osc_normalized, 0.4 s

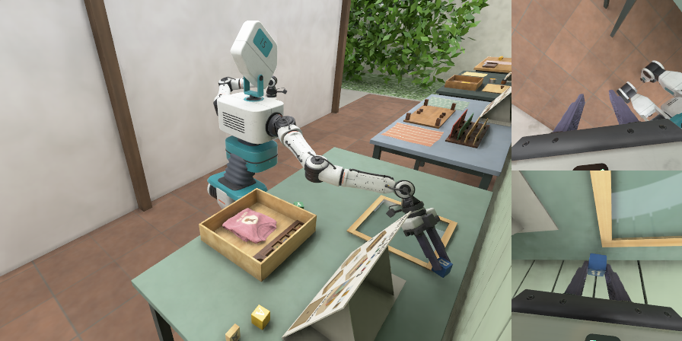R -3 -972 64, -12 -68 -73, 99 -17 0, 39. L 425 231 136, 0 0 -100, -56 -83 0, 60. Base. Camera -898 -1100 801, 58 66 -48, 74 -67 -3

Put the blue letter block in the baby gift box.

[0.335, 0.266, 0.197, 0.004, -0.005, 0.027, 0.54, 0.000, 0.000, 0.000, 0.000, 0.000, 0.000, 0.07, 0.000, 0.000, 0.000]
